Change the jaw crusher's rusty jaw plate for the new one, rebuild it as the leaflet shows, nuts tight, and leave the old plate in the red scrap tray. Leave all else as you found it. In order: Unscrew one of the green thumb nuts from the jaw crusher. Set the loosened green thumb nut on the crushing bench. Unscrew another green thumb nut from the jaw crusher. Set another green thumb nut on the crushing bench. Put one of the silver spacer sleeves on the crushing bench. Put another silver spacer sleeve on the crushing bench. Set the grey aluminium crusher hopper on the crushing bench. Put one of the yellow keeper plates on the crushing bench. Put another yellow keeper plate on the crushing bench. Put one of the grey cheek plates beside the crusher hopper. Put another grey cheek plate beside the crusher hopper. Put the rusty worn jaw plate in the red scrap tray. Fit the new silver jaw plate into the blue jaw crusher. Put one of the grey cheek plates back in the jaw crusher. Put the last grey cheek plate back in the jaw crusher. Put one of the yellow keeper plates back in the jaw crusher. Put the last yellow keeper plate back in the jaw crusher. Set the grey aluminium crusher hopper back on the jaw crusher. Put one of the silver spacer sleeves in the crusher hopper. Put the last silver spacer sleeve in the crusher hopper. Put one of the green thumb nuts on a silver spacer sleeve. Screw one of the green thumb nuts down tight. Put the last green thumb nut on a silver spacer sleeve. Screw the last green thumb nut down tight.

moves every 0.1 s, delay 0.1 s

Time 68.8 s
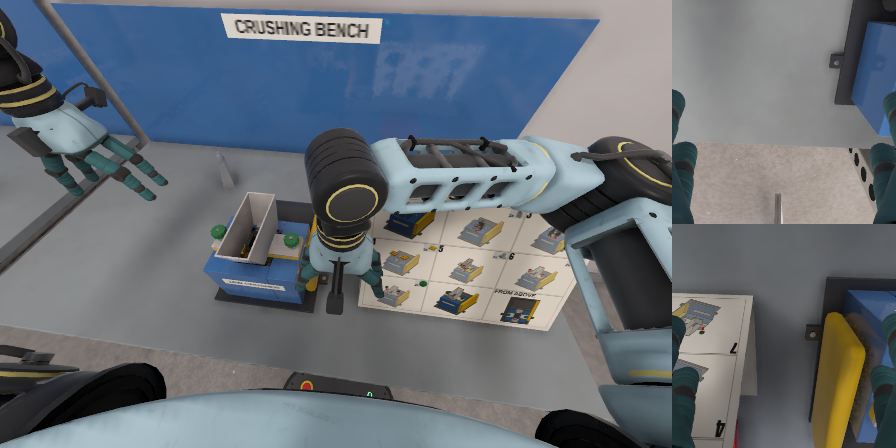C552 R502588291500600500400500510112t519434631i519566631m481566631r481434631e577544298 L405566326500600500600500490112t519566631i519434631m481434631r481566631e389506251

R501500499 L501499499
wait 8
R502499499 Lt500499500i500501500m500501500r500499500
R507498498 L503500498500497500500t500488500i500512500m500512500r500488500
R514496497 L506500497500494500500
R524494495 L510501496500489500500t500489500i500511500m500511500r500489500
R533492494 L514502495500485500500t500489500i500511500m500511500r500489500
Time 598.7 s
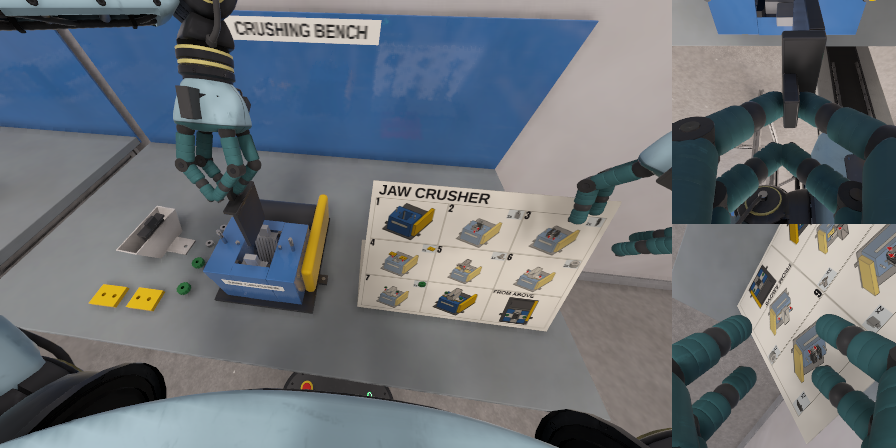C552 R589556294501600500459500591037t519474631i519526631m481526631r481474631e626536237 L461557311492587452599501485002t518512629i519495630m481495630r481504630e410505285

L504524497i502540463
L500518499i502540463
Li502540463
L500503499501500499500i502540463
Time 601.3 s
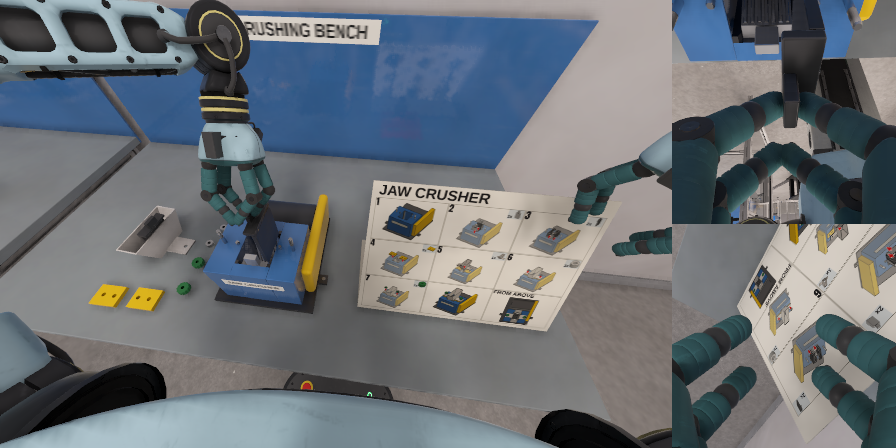C552 R589556294501600500459500591037t519474631i519526631m481526631r481474631e626536237 L462568310498587451599495486002t518512629i519495630m481495630r481504630e406510287

L500501499i502540463
L499500499500500497500i502540463
L499499499500500497500i502540463
L499499499i502540463
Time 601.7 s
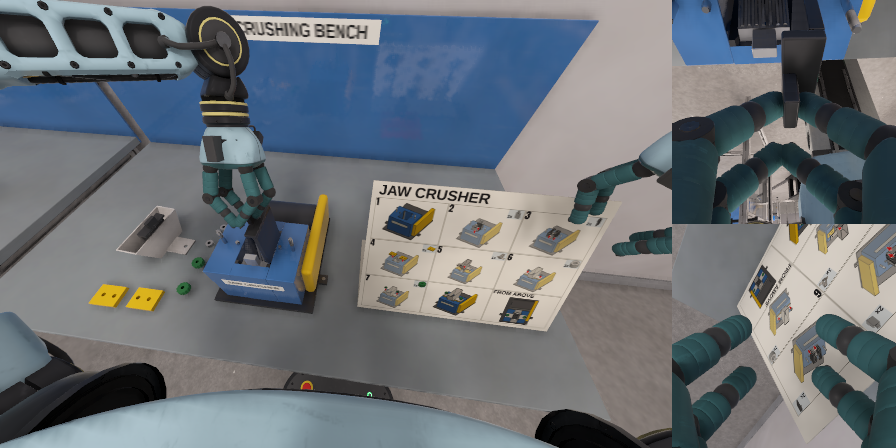C552 R589556294501600500459500591037t519474631i519526631m481526631r481474631e626536237 L463569310500587451599492486002t518512629i519495630m481495630r481504630e405511287

L499500499i502540463
L499502499i502540463
L499503499i502540463
L500504499i502540463
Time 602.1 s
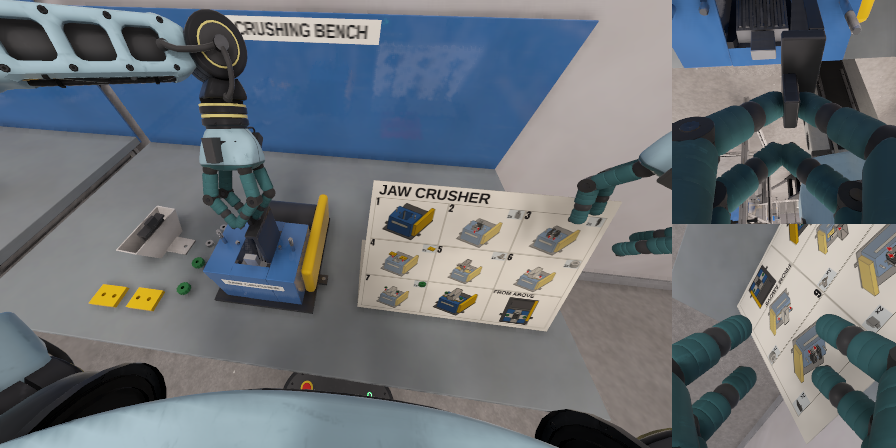C552 R589556294501600500459500591037t519474631i519526631m481526631r481474631e626536237 L462570310501587451599491486002t518512629i519495630m481495630r481504630e405511287

L500505499i502540463
L500505499501500500500i502540463
L500506499i502540463
L500504499i502540463
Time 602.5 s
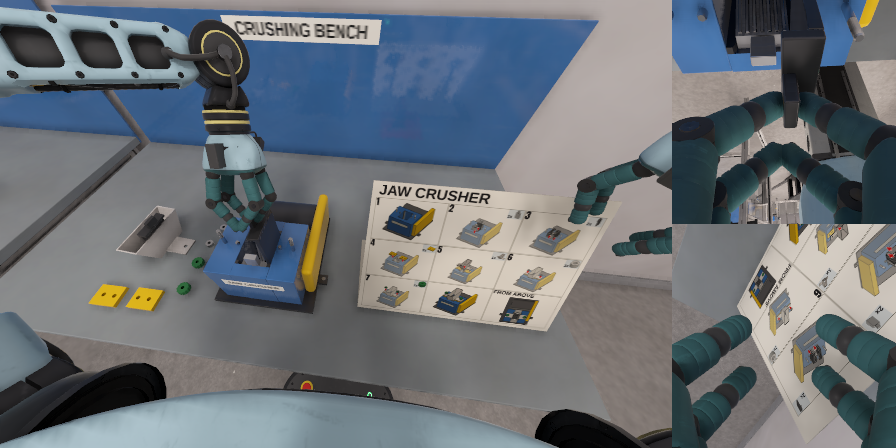C552 R589556294501600500459500591037t519474631i519526631m481526631r481474631e626536237 L463572310500587451599492486002t518512629i519495630m481495630r481504630e405512288

L500502499i502540463
Li502540463
Li502540463
Li502540463
Li502540463
L499498499500500500500i502540463
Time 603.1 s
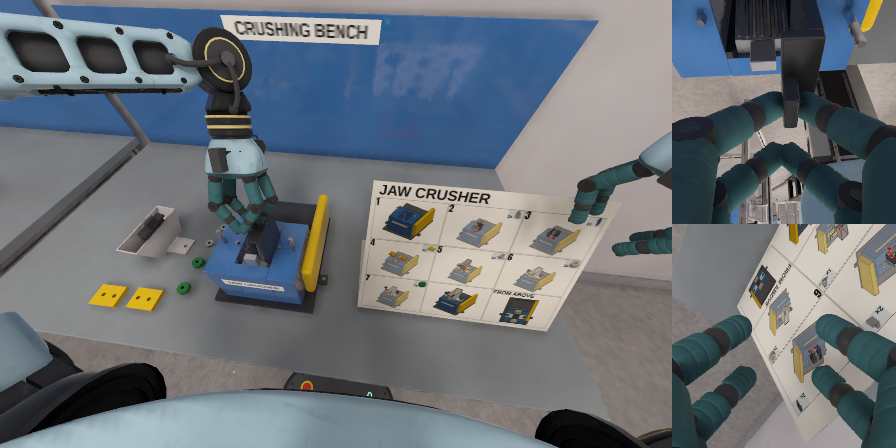C552 R589556294501600500459500591037t519474631i519526631m481526631r481474631e626536237 L463573310500587451599492486002t518512629i519495630m481495630r481504630e405512288

L499500499i502540463
L499503499i502540463
L499507499i502540463
L499510499i502540463
L499512500501500500500i502540463
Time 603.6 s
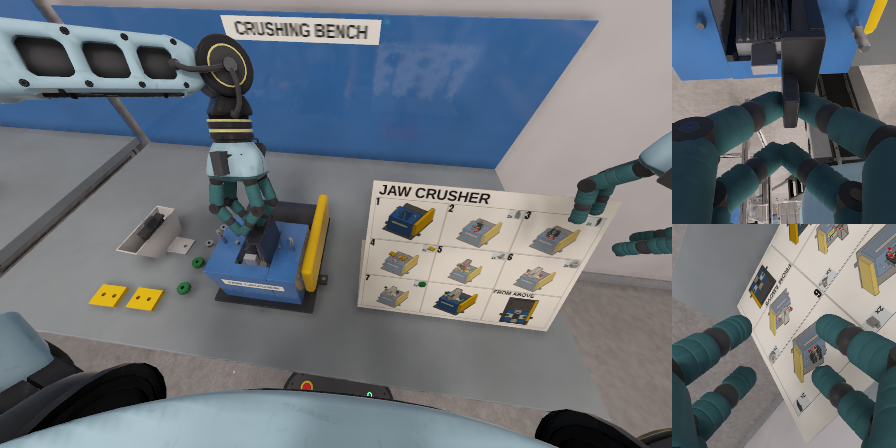C552 R589556294501600500459500591037t519474631i519526631m481526631r481474631e626536237 L462576310500587451599492486002t518512629i519495630m481495630r481504630e405513289

L499513499i502540463
L500514499i503540463
L500514499i503540463
L500513499i503540463
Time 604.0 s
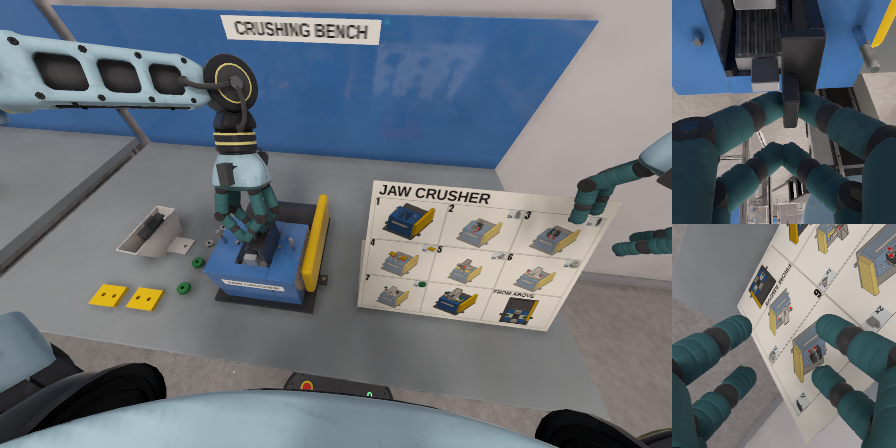C552 R589556294501600500459500591037t519474631i519526631m481526631r481474631e626536237 L462581310499587451599493486002t518512629i519495630m481495630r481504630e405514290

L500513499500500500500i503540463
L499513499i503540463e501507506
L499513500i503540463
L499512500501500500500i503540463
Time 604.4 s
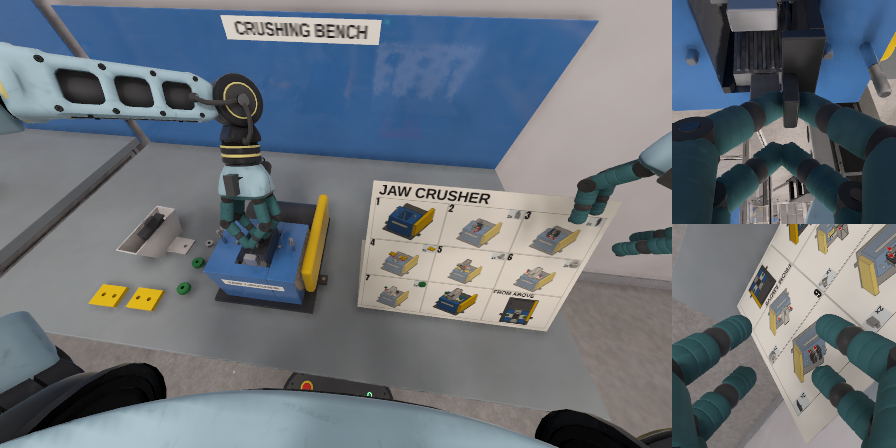C552 R589556294501600500459500591037t519474631i519526631m481526631r481474631e626536237 L462586310499587451599493486002t518512629i519495630m481495630r481504630e406516291

L499511500i503540463
L499508499i503540463
L499505499i503540463
Li503540463
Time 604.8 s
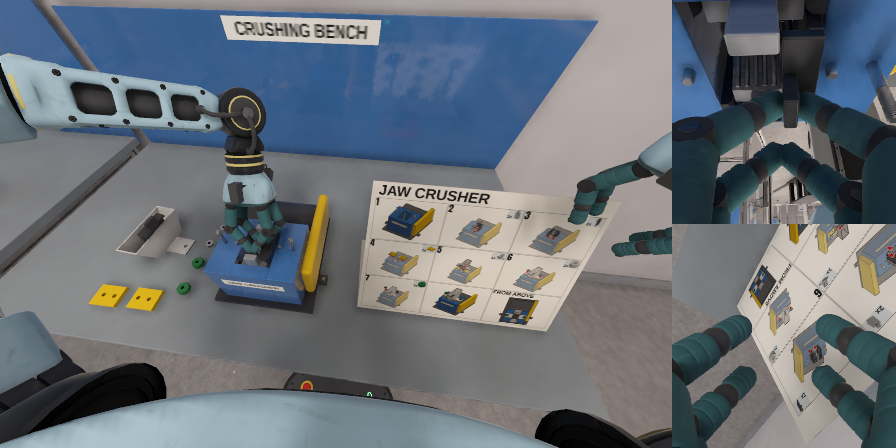C552 R589556294501600500459500591037t519474631i519526631m481526631r481474631e626536237 L462590311499587451599493486002t518512629i519495630m481495630r481504630e406517292

Li503540463
Li503540463
Li503540463
Li503540463
Li503540463
L499499499i503540463
L499501498i503540463
L499502498i503540463
L499503499i503540463
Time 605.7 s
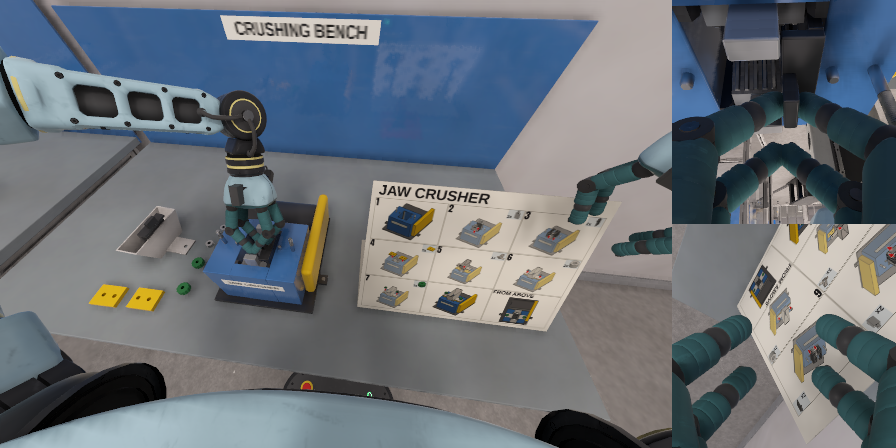C552 R589556294501600500459500591037t519474631i519526631m481526631r481474631e626536237 L462590310499587451599493486002t518512629i519495630m481495630r481504630e406517293

L499502499i503540463
L499502499i503540463
L499502499i503540463
L499502499i503540463
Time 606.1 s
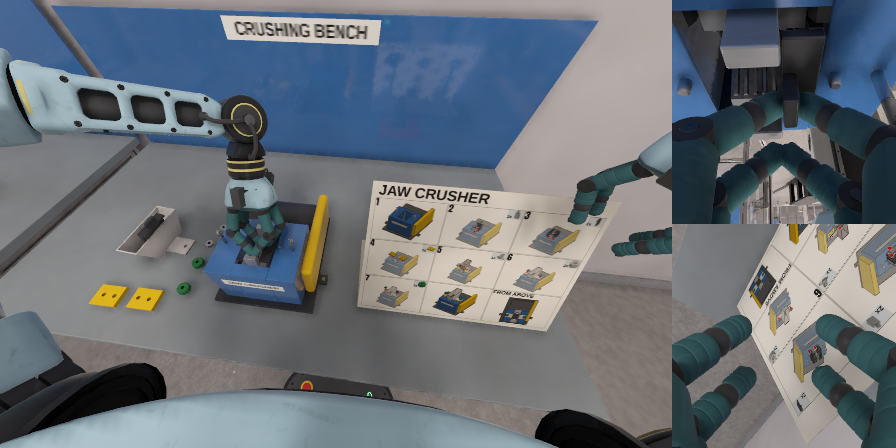C552 R589556294501600500459500591037t519474631i519526631m481526631r481474631e626536237 L462592310499587451599493486002t518512629i519495630m481495630r481504630e406518293

L499502499i503540463
L499502499i503540463
L499502499i503540463
L499502499i503540463
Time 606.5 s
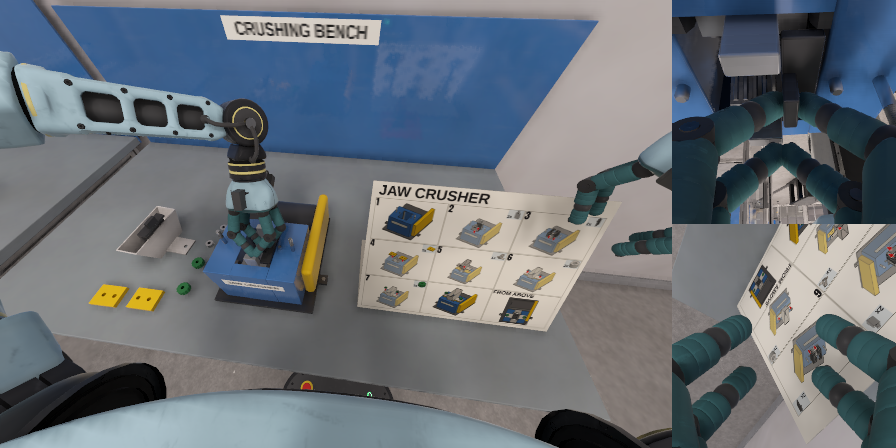C552 R589556294501600500459500591037t519474631i519526631m481526631r481474631e626536237 L462593310499587451599493486002t518512629i519495630m481495630r481504630e406518293

L499498499i503540463
Li503540463
Li503540463
Li503540463
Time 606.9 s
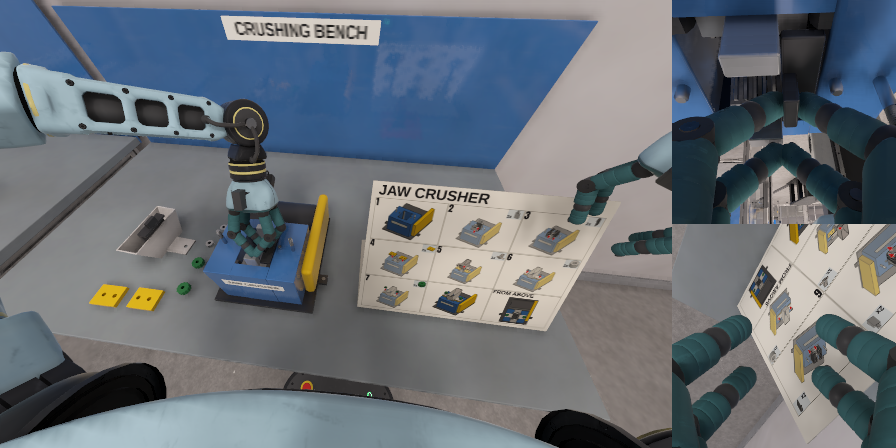C552 R589556294501600500459500591037t519474631i519526631m481526631r481474631e626536237 L462593310499587451599493486002t518512629i519495630m481495630r481504630e406518293

Li503540463
Li503540463
L499500499t500475485i502536470m500537470r500464469
Lt500489495i502518490m500518490r500482490
Lt500501500i500499500m500499500r500501500
Lt500503500i500497500m500497500r500503500
